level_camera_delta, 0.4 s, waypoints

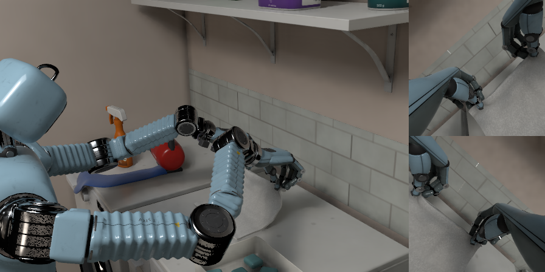R 178 586 1196, 8 100 5, 82 -9 57, 0, tips 16 78 127, 25 94 128, 7 95 128, -11 91 122, -27 93 106. L 95 590 1347, 9 100 4, -93 9 -35, 1, tips 16 -76 126, 25 -93 127, 7 -94 127, -11 -90 122, -27 -93 106. Camera 695, -2 34 94, 100 6 0

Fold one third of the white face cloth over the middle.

R524525512500500499500t501508497i499496499m500497499r500500500l500500500 L524522513500500499499t500494499i499503499m500501500r500499500l500500500
